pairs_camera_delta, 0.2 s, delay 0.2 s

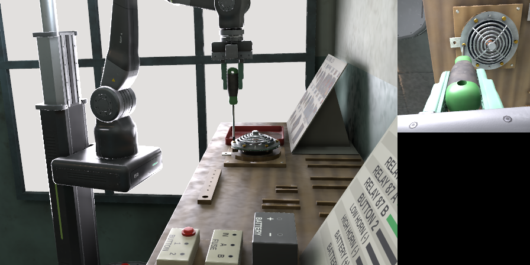R 96 -133 1244, 4 97 24, 99 -1 -12, 31. Base. Camera 378, -4 -97 -23

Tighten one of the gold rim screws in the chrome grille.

position x=+0 y=+1 z=+2 rotation rx=-0.8 ry=-2.9 rz=-0.5 grip=-10 | base forward=+0 left=+0 turn_left=+0.0
